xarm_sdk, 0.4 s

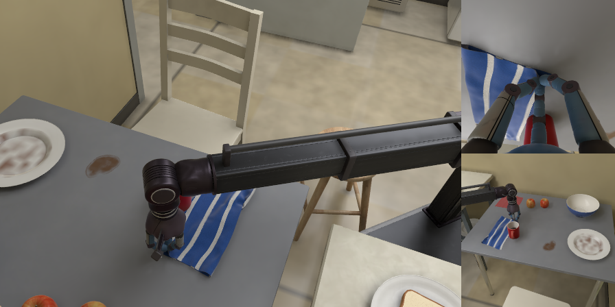R 986 -185 24, 0 -1 -100, 51 -86 1, 0, tips 0 -4 148, 10 5 147, -4 6 149. Camera 1090 312 897, -31 -60 -73, -91 41 5
arm.set_servo_cartesian([985.8, -185.3, 24.4, 179.7, 0.1, 30.9])
arm.set_gripper_position(0)
arm.move_thumb(0.0, -3.7, 148.0)
arm.move_index(10.5, 4.9, 146.8)
arm.move_middle(-3.5, 5.6, 149.1)

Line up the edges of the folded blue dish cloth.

arm.set_servo_cartesian([988.1, -185.8, 23.9, 179.7, 0.1, 30.9])
arm.set_gripper_position(138)
arm.move_thumb(0.0, 17.7, 134.1)
arm.move_index(-13.2, -7.8, 130.6)
arm.move_middle(22.3, -12.7, 127.4)
